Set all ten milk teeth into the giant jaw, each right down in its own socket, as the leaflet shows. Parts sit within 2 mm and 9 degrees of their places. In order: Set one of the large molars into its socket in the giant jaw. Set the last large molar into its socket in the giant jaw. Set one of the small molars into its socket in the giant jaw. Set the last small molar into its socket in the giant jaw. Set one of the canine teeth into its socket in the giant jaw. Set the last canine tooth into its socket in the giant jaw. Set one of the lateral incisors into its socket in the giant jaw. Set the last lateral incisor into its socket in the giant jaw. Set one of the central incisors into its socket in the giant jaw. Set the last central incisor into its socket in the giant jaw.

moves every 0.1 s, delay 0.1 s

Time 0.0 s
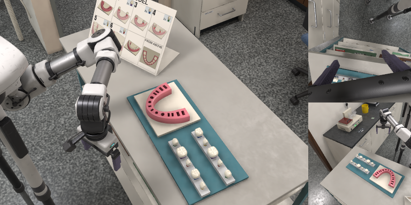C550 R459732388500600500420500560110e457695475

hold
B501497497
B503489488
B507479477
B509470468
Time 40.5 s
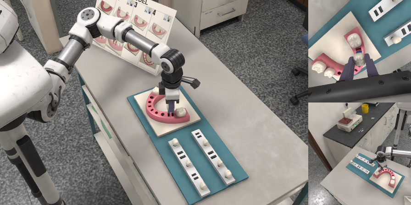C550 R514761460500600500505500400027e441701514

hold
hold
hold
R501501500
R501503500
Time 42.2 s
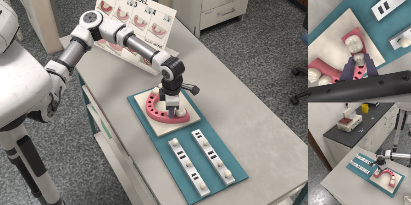C550 R514769461500600500504500400027e442705515

R500505500
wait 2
R500502500500500500513
R500500500
hold
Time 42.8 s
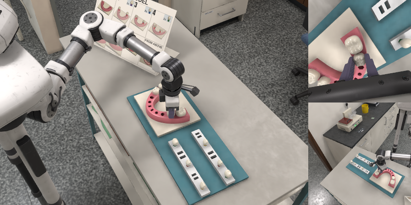C550 R514770461500600501504501400027e442705515

hold
hold
hold
hold
R500491500
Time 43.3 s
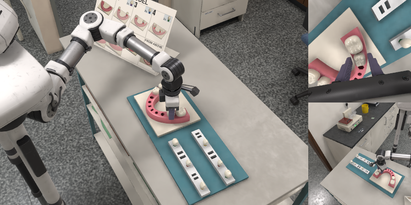C550 R514770461500600501504501400040e442705515

R500482498500501500500
R501479493500505500500
R501483487500510501500
R502490484500515500500
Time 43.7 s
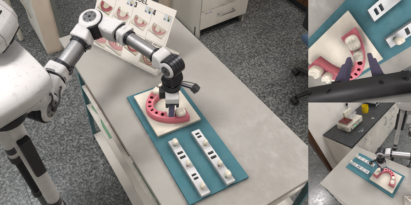C550 R514764459500600500500500400040e442703514

R502495483500519500500
R502499484500520500500
R502499484500520500500
R502500484500520500500
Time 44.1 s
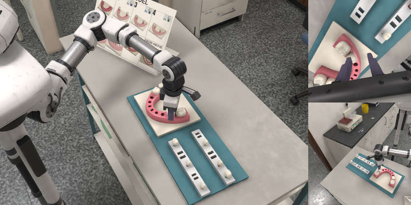C550 R515762452500600501475501403040e446703512

R502501483500521500500
R502502484500521500500
R502502484500520500500
R502502485500520500500
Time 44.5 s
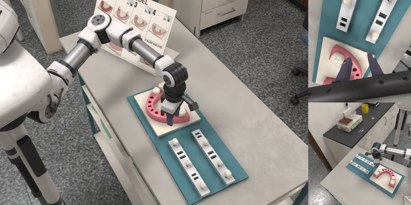C550 R516762446500600501449501414040e450704509

R502502485500520500500
R502503485500520500500
R502503484500520500500
R502503484500521500500
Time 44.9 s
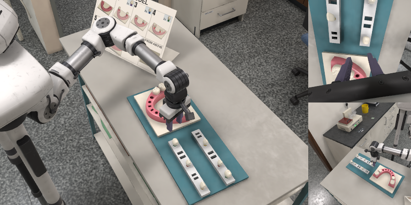C550 R516763440500600501427501432040e455706507

R502504484500520500500
R502505482500517500500
R502506482500513500500
R502504486
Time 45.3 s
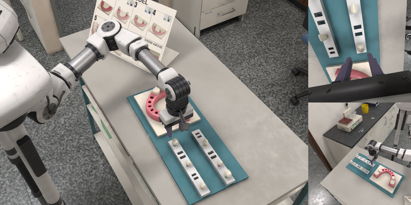C550 R517765433501600501412501453040e459707503

R501502493
hold
R500500500500501500500
R500500500
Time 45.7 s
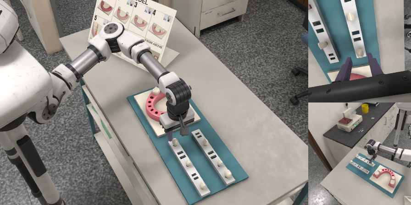C550 R518766430501600501410501456040e462708501

hold
hold
R500507500
R500514500
R499519500
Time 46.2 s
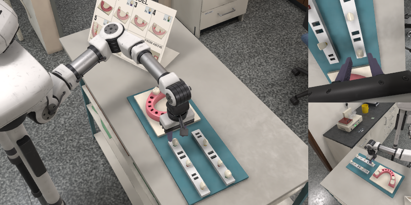C550 R518767430501600501410501457040e462708501

R499518500
R500515500
R501512500e501509501
R500507500e501508501
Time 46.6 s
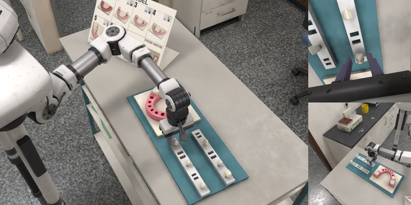C550 R517774430501600501410501457040e463712502

Re500504501
R500500500
R500500500500500500478
hold
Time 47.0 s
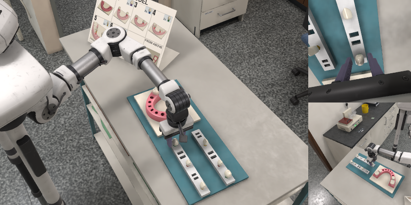C550 R517775430501600501410501457040e463714502

hold
R500500500
hold
hold
hold
R500500500500500500497
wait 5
R500493500
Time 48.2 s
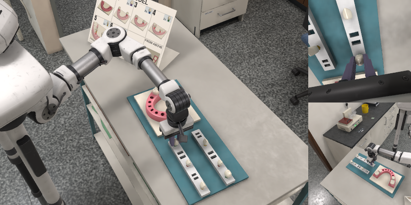C550 R517775430500600501410501457020e463714502

R500486500
R500477500
R499472501
R498468505500504500500
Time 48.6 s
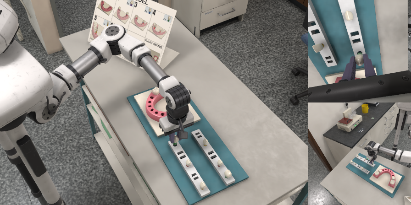C550 R517769430501600501410501457020e462711502

R495470512500510500500
R491478522500515501500
R487487530500518501500
R485494535500519500500
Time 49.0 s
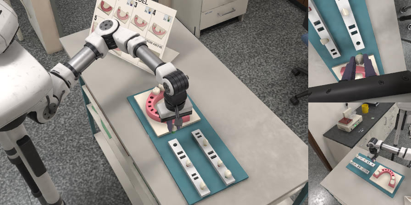C550 R515758436500600501404500471020e458706504

R484497536500519500500
R485498537500519500500
R485499536500519501500
R485499536500519500500
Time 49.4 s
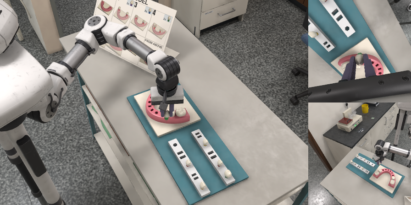C550 R509757451501600500400501497020e446708513

R485499536500519500500
R485499537500519500500
R485498536501519501500e466494512
R485498536501519501500e467490509
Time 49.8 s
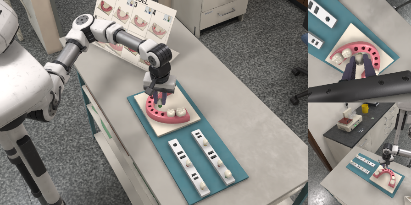C550 R503756465501600500403501523020e434712520

R485498536501518500500
R486502535500514500500
R488506531500508500500
R492513520
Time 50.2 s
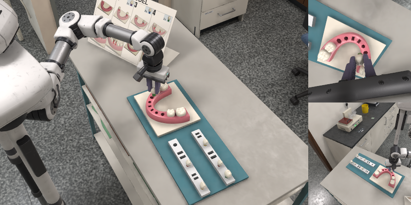C550 R497756479501600500410501544020e421711523

R496518509
R499515502
R500508501
hold
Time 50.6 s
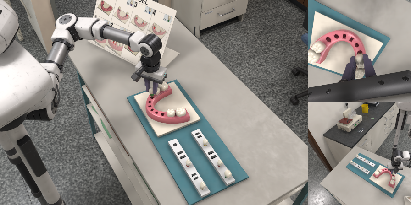C550 R495762483501600500411500545020e416715525

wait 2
R500501500
R500503499
R500505499
R500506500
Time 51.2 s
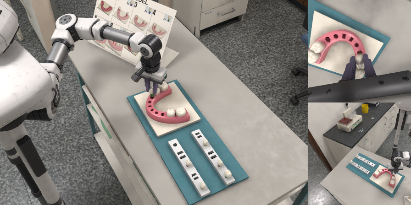C550 R495763483501600500411500545020e416715525

R500506500
R500506500
R500506500
R500506500
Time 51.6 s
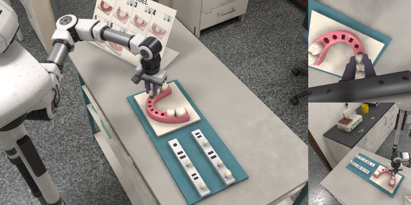C550 R495765483501600500411500545020e416716525

R500506500
R500506500
R500506500
R500507501
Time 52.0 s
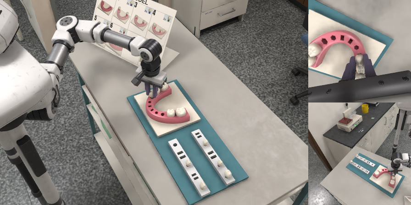C550 R495768483501600500411500545020e416718525

R500507501
R500506500
R500504500
hold
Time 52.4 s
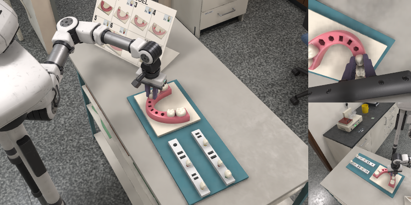C550 R495770483501600500411500545020e416719525

R500503500
hold
hold
R500502500500500500520
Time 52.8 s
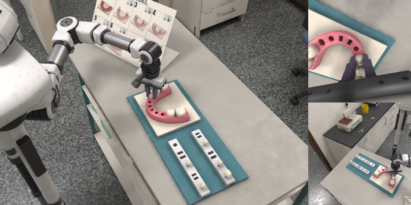C550 R495770483501600500411501545020e416719525

R500501500
hold
hold
R500500500
hold
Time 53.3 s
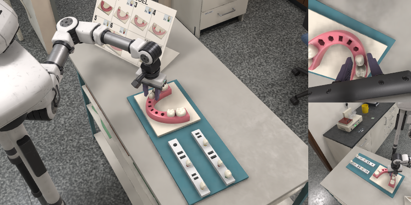C550 R495770483501600500411501545040e415719525

hold
hold
R500491500
R500482499
R504477495
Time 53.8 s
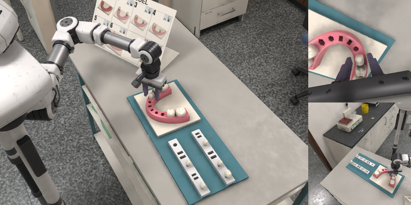C550 R495769483501600500411501545040e415718525

R508479488500499501500
R518486477500496501500
R526493467500493500500
R532498460500489500500
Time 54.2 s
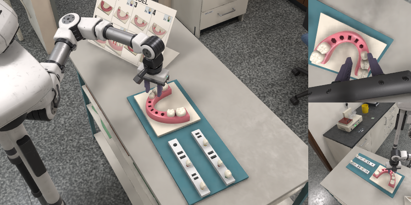C550 R498761479500600500410500543040e421713523

R533500456500486500500
R534501455500484500500
R534501455500484499500
R535500455499484499500
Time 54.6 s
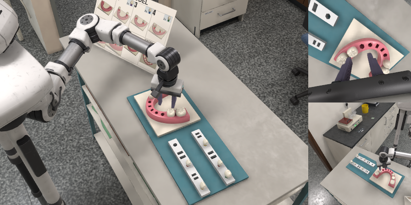C550 R512761462500600501403500526040e441710516

R535500455499485499500
R535500455500485500500
R534501455500484500500
R535501455500484499500e539500462
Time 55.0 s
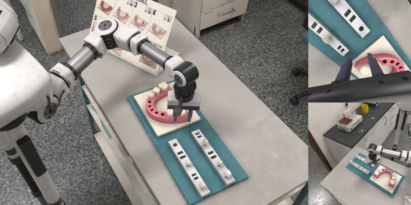C550 R525761444500600500400500505040e459708504

R535502456500484499500e537503460
R535503456500485499500
R534505456500485499500
R534507456500485499500
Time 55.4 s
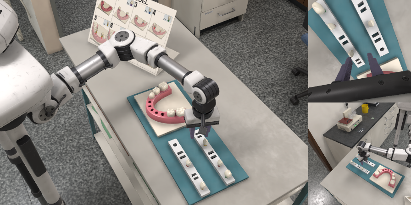C550 R539761426500600500402500483040e474708488

R534507456500485499500
R533507457500486500500
R531506459500488499500
R526506467500493499500
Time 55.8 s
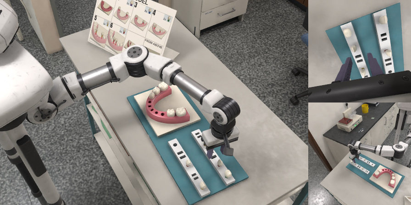C550 R553764408499600501407500463040e485710468

R520504475500497499500
R512502487
R506501494
hold
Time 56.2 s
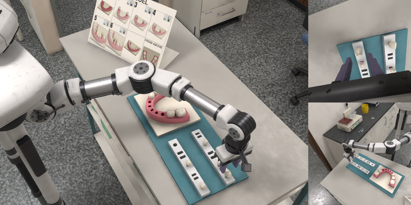C550 R561765397500600501410500456040e490712452

hold
R500500500
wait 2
R500507500
R500514500
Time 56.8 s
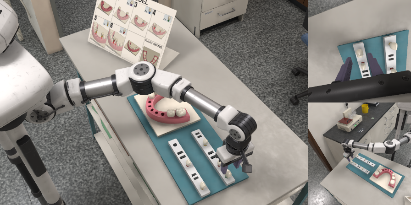C550 R561766397500600501410500457040e490712452

R500519500
R500518500
R500515500
R500511500
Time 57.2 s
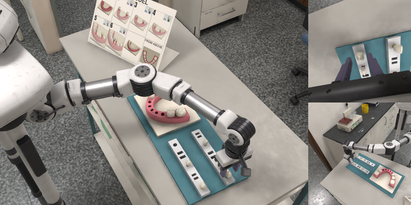C550 R561772397500600501410500457040e490715452

R500506500
hold
hold
R500500500500500500478
hold
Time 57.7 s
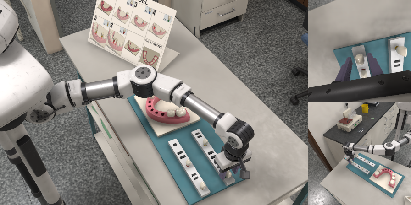C550 R561775397500600501410500457040e490716453

hold
hold
hold
hold
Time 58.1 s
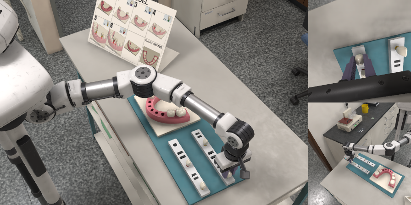C550 R561775397500600501410500457020e490716453

hold
R500500500500500500497
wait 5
R500493501
R500484501
R500474500
R499469501500499500500
R494468506500496500500
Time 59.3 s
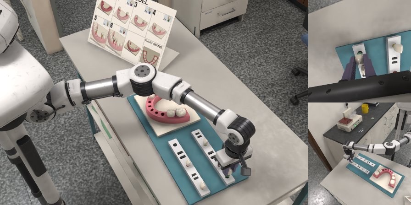C550 R561769397500600501410500457020e490713452

R488471514500493500500
R477480527500488500500
R468489538500483500500
R462495544500480500500
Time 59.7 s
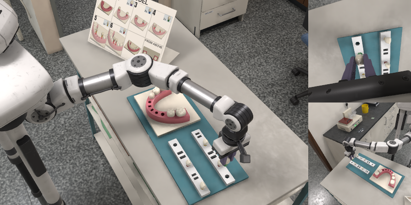C550 R557758402500600501414501449020e487707460

R461497545500480501500
R461498545500480501500
R460498545500479501500
R460498546499479501500
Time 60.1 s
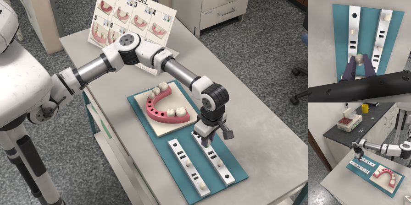C550 R542757420501600501431501427020e476703482

R460498546500479501500
R461499547500479501500
R461500546500479500500
R461499547500480500500e451497536
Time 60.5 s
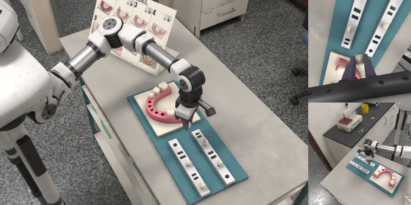C550 R526756438500600501455501411020e460700500

R460499545500482501500
R465501540500487501500
R472506532500493501500
R483514520500497501500
